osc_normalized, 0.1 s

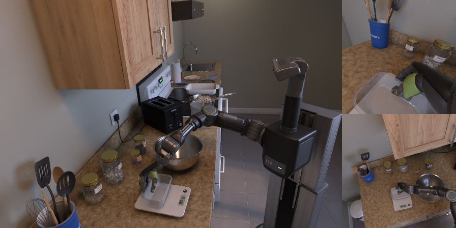R 659 -234 65, 26 41 -88, 74 -66 -9, 17, tips 16 34 114, 24 66 113, 6 68 114, -11 68 111, -27 69 99. Camera 929 481 756, -46 -79 -41, -85 53 -7

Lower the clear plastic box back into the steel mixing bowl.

[0.000, 0.000, 0.000, 0.000, 0.000, 0.000, 0.71, 0.003, 0.028, -0.013, 0.000, -0.012, -0.005, 0.000, 0.000, 0.000, 0.000, 0.000, 0.000, 0.000, -0.014, 0.000]
